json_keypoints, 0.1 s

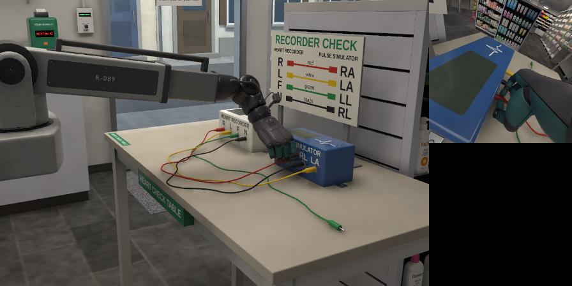R 707 -135 872, 26 0 -97, 2 -100 0, 0, tips 16 36 105, 19 58 103, 7 33 70, -8 29 65, -18 31 57. Base. Camera -13 -1136 1270, 43 86 -27, 89 -45 0
{"arm": {"points": [675.9, -135.4, 987.7, 707.1, -124.8, 871.9, 707.5, -144.8, 871.9], "thumb": [16.0, 36.3, 104.7], "index": [18.9, 58.5, 103.3], "middle": [7.1, 32.7, 70.0], "ring": [-7.9, 28.6, 64.7], "little": [-17.7, 30.7, 57.0]}, "base": [0.0, 0.0, 0.000]}

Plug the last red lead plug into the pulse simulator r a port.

{"arm": {"points": [662.3, -136.8, 1008.9, 693.0, -126.9, 892.9, 692.7, -146.9, 892.9], "thumb": [16.1, 35.8, 103.7], "index": [18.9, 59.2, 103.2], "middle": [7.0, 32.9, 69.9], "ring": [-8.1, 28.6, 63.1], "little": [-17.8, 30.7, 56.0]}}
